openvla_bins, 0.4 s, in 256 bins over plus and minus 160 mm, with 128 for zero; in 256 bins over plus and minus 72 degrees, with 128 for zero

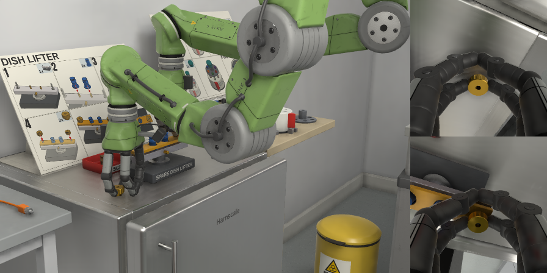R -82 -18 1315, -1 96 26, 31 -25 92, 0, tips 18 -5 146, 18 5 145, -18 16 146, -18 -19 146. L -166 109 1121, 0 96 27, -30 26 -92, 0, tips 18 4 145, 18 -6 146, -18 -17 146, -18 17 146. Base. Camera 422, 1 -96 -27

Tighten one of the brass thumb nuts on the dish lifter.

128 128 128 128 131 129 0 128 129 128 128 127 128 128 127 127 128 129 127 128 128 128 128 128 128 0 128 128 128 128 128 128 128 128 128 128 128 128 128 128 128
